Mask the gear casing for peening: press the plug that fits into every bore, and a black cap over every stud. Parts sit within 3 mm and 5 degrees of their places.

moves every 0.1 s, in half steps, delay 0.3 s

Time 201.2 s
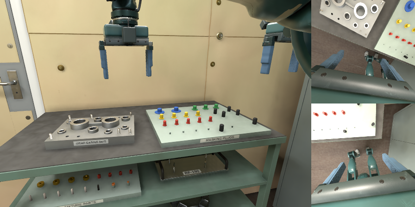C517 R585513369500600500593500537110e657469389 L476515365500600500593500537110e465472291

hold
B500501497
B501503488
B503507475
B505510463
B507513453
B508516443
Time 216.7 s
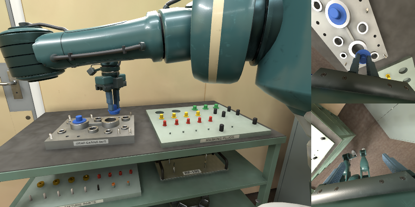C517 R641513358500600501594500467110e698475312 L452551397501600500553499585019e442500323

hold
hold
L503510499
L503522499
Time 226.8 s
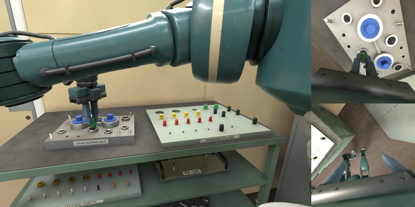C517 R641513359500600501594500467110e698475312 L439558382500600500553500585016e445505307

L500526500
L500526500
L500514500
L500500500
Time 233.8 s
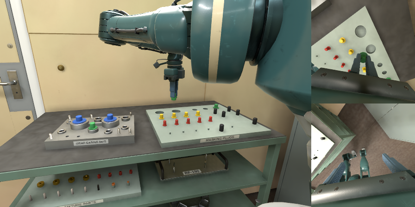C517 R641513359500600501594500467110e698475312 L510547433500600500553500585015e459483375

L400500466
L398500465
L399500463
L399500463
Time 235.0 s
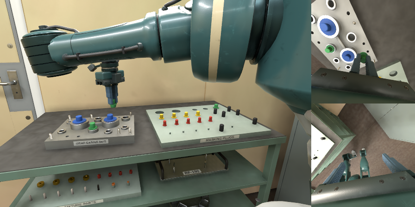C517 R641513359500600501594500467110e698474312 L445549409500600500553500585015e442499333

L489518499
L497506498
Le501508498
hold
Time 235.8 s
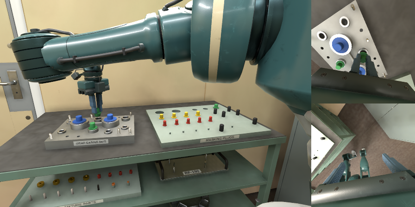C517 R641513359500600501594500467110e698475312 L435556405500600500553500585016e442501331

L501526498
L500526500
L500528500
L500524500
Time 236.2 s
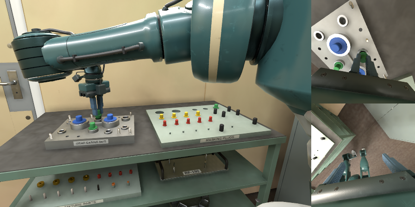C517 R641513359500600501594500467110e698474312 L435559405500600499553501585016e442501331

L500528500
L500514500
L500498500e500506496
L502494501e501508498
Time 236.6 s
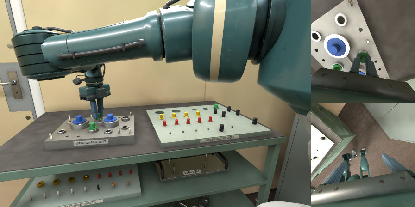C517 R641513358500600501594500467110e698474312 L435561405499600500553500585016e442500331

hold
hold
hold
L502494501501500498515
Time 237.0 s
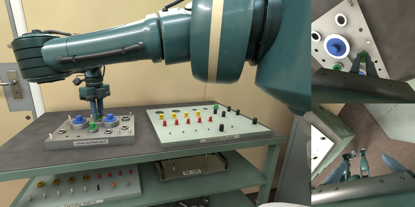C517 R641513359500600500594500467110e698475312 L435561405499600500553500585016e442501331

hold
hold
hold
L498498499
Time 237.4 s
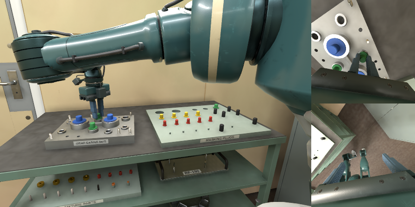C517 R641513359500600501594500467110e698474312 L436560405500600501553499585029e442501330

L500482500
L506466501
L531460511
L562462521
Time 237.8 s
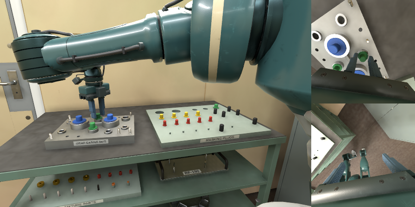C517 R641513359500600501594500467110e698475312 L435559405500600500553499585031e442501330

L584474530
L597490532e505488544
L600498534e507484552
L600500534e510478556
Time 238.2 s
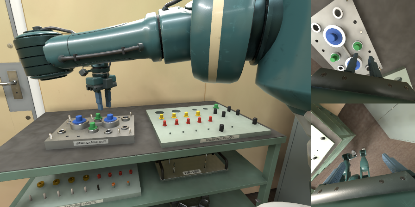C517 R641513359500600501594500467110e698475312 L447551410500600500553500585031e442499335

L601500532e514476561
L600500534
L602500535
L600500534
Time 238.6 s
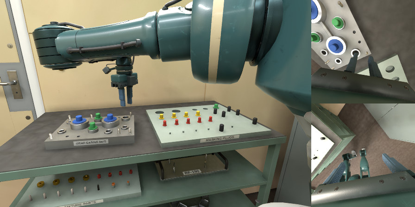C517 R641513359500600500594500467110e698475312 L469551417500600500553500585031e444494346

L600500534
L600500534e546466577
L602498535
L600498534500500500500
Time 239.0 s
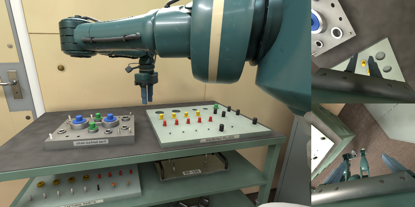C517 R641513359500600501594500467110e698475312 L491551425500600500553500585031e450488362

L601500532
L602500535
L600500534
L600500534e578482556
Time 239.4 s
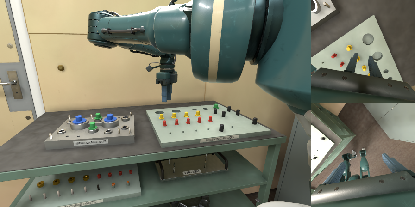C517 R641513359500600501594500467110e698474312 L513551433499600500553500585031e463482379

L599498536
L599498536
L600500534
L601500532
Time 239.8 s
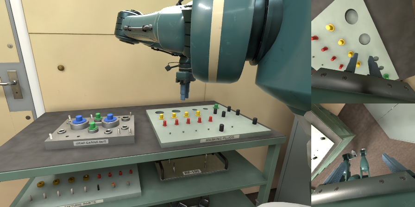C517 R641513359500600500594500467110e698475312 L534551441499600500553500585031e480479392

L600502534
L599508533
L591520531
L576528527
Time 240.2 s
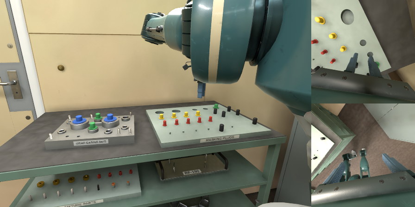C517 R641513359500600501594500467110e698475312 L556551448500600500553500585031e501480400

L552532518
L528530511
L509518505
hold
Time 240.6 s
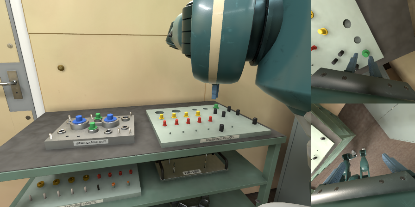C517 R641513359500600501594500467110e698475312 L573556454499600500553501585031e520486403

L499500502
hold
hold
L498522499
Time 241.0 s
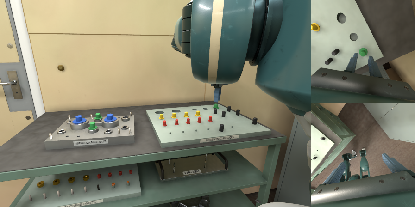C517 R641513359500600501594500467110e698475312 L574558455500600500553500585031e522487403

L498542499
L500542500
L500530500500500500469
L500516500
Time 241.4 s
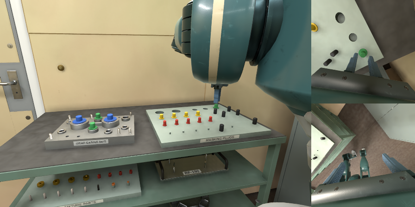C517 R641513359500600501594500467110e698475312 L574563455500600500553500585031e522490403

L500508500
hold
L500502500
hold
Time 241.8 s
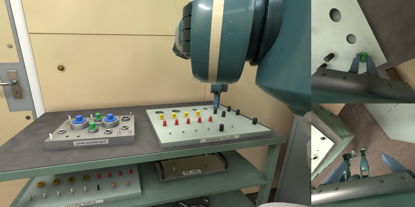C517 R641513359500600501594500467110e698475312 L574567455500600500553500585017e523492403

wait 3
L500484500
L497466498
L477446492
L453440482e435450497
L428448473
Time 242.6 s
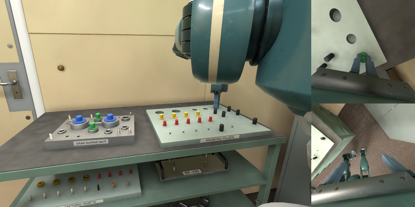C517 R641513359500600500594500467110e698475312 L574565455500600500553500585015e522490403

L412464464
L405478460
L403488461
L403496461
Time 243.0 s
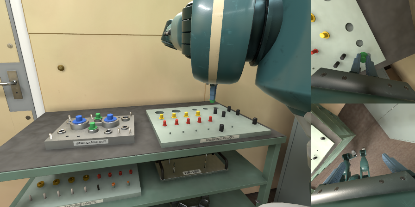C517 R641513359500600501594500467110e698475312 L562554450500600501553499585015e504481401

L400500461
L401500460
L401500460
L403500461
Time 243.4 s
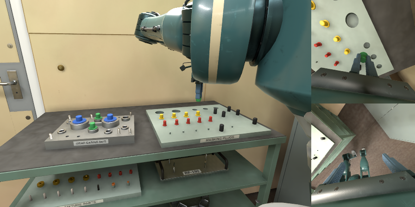C517 R641513359500600501594500467110e698475312 L542551441500600501553499585015e482479393

L403500461e424508436
L403502461
L403502461
L403500461
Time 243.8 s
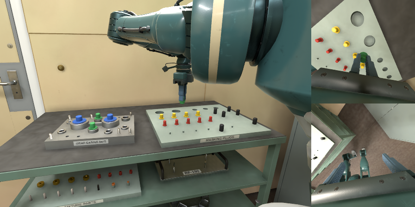C517 R641513359500600501594500467110e698475312 L520551432500600501553499585015e464481380

L404500462
L403500461
L403500461
L403500461
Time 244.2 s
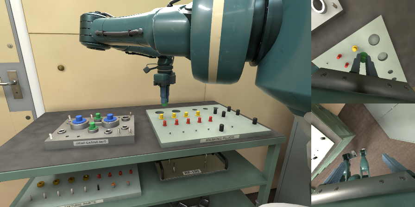C517 R641513359500600500594500467110e698475312 L499552423500600500553500585015e451487363

L404502462
L411506466
L421510469
L443516479
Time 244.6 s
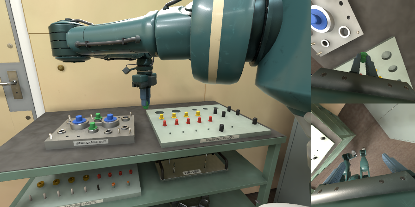C517 R641513359500600501594500467110e698475312 L479552415500600500553500585015e444495346

L467520486e498514478
L485514494
hold
hold
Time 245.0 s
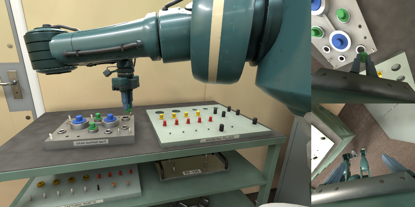C517 R641513358500600501594500467110e698475312 L464554409500600500553500585016e442499336

hold
L503508499
L503518499
L502524501
L500526500
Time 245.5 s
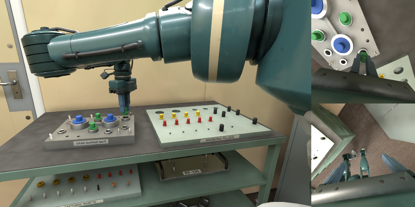C517 R641513359500600501594500467110e698475312 L463556408500600500553500585016e442499336

L500528500
L500528500
L500526500
L500528500
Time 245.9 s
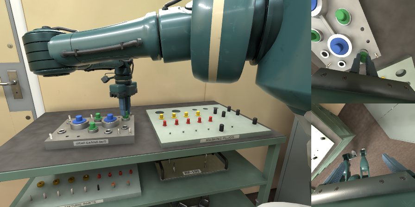C517 R641513359500600501594500467110e698475312 L463561408500600500553500585016e442499337

L500514500
L500498500
L500496500
hold
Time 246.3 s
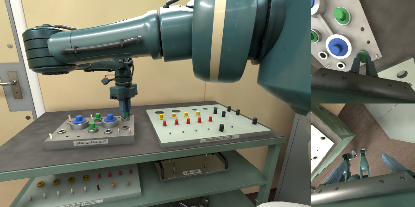C517 R641513358500600501594500467110e698475312 L463561408499600500553500585016e442498337

hold
hold
L502496501498502499515
hold
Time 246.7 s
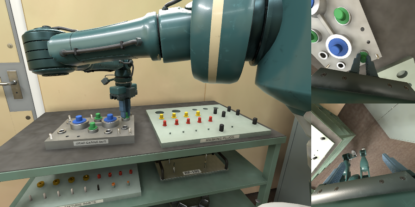C517 R641513359500600501594500467110e698475312 L463561408500600500553500585016e442498336

L500496500500500500500
hold
L500498500
L500484500
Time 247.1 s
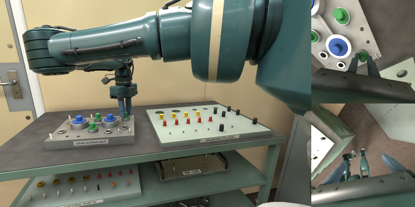C517 R641513359500600501594500467110e698475312 L463561408500600500553500585031e442498337

L506470501e502510501
L528464507e502502513
L557470514e505488532
L579484519498498499500
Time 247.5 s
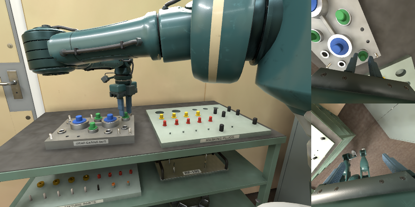C517 R641513359500600501594500467110e698474312 L464557408500600500553500585031e442499336

L590494524500496500497
L596500525500496500500
L595504524
L587512522501496498500
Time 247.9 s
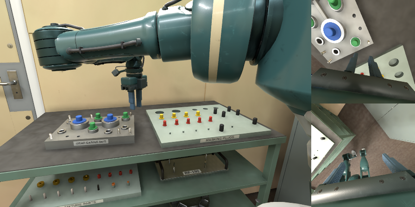C517 R641513359500600501594500467110e698475312 L479553412500600500552500586028e444495346

L572520518
L548526513
L526526508500498500500
L510514503
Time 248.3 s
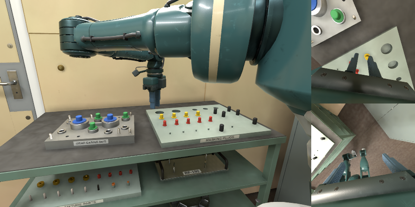C517 R641513359500600501594500467110e698475312 L497555417500600500550500587028e450489361

L503504499
L500500500501500498500
hold
L500502500
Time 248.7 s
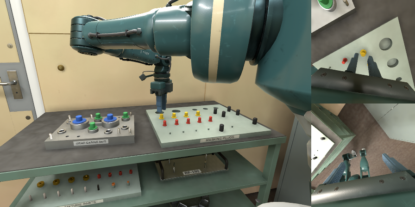C517 R641513359500600501594500467110e698475312 L501559418499600500549500587028e452488364

L500520500
L500538500
L500540500
L500530500500500500472
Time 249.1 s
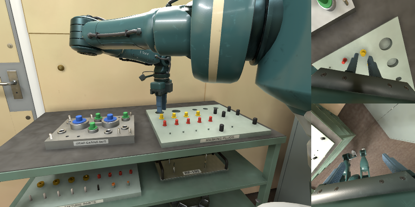C517 R641513359500600501594500467110e698475312 L501561418500600500549500587028e452488364

L500518500
hold
L500502500
hold
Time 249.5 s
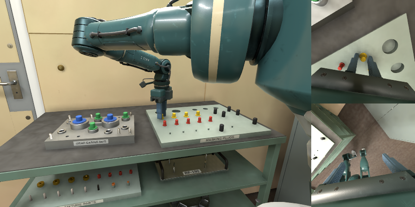C517 R641513359500600501594500467110e698475312 L501567418500600500549500587019e453489366

hold
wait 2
L500482500
L497462498
L477442492
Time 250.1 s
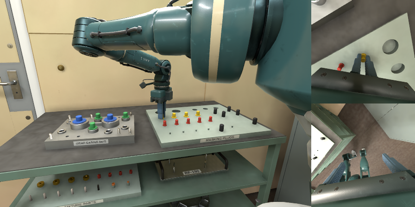C517 R641513359500600501594500467110e698475312 L501567418500600500549500587013e453489366

L455434481
L433440471
L416454466499498502500
L404468462e474538416
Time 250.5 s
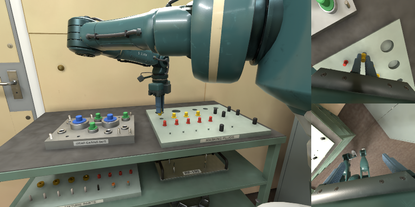C517 R641513359500600500594500467110e698475312 L496556416500600500549499587013e449490359

L403478461
L402488458500498500500
L399492459
L399496459e498528435
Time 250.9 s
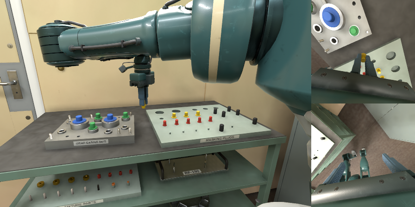C517 R641513359500600500594500467110e698475312 L477548408500600500548500588013e443497341

L401500460497498501500e500522443
L401502460e502518444
L401502460e502502448
L399502459e501488454
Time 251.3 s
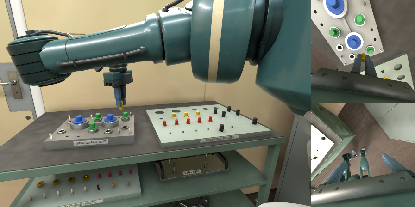C517 R641513359500600501594500467110e698475312 L456547399501600500547500588013e442503326

L401502460502498501500e502492460
L401506460e503500470
L403512461499498502500e503500479
L411524463499498502500e501502489
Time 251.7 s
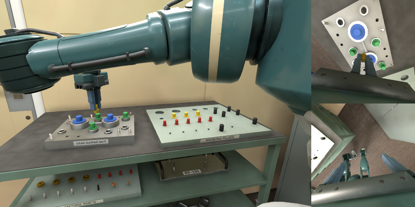C517 R641513359500600501594500467110e698475312 L434548389501600500546500589013e443503316

L423534470
L449538480
L474534490
L490520497
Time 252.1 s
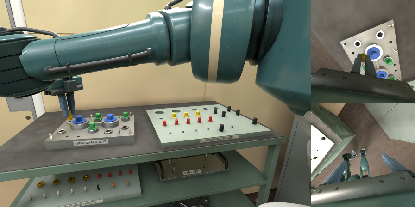C517 R641513359500600501594500467110e698475312 L415552381501600500545500589013e443503312

L498506499500498500500
hold
hold
L503508499
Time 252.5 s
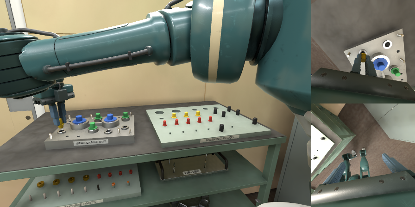C517 R641513359500600501594500467110e698475312 L411557380500600500545500589013e443503312

L503516499
L501522498
L500526500
L500528500e502512501
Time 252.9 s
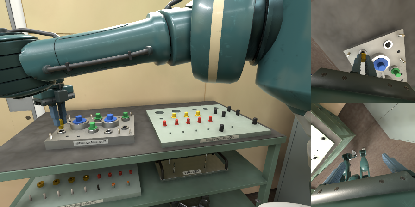C517 R641513359500600501594500467110e698475312 L412559380501600500544500590013e444503312

L502528501e503512499
L500526500e502510501
L500528500
L502512501
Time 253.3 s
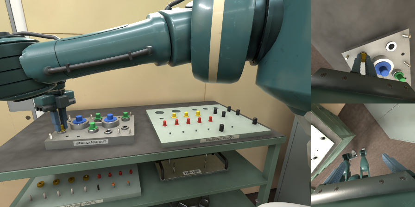C517 R641513358500600501594500467110e698475312 L412563379500600500544500590013e444505312

L502498501
L502496501
L502494501
hold
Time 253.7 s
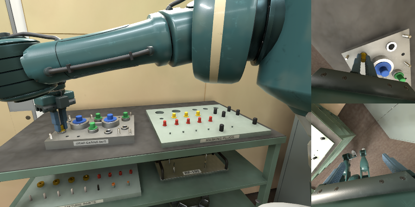C517 R641513358500600500594500467110e698475312 L412563379500600500544500590013e444505312

hold
L502494501500500500515
hold
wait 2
L500492500
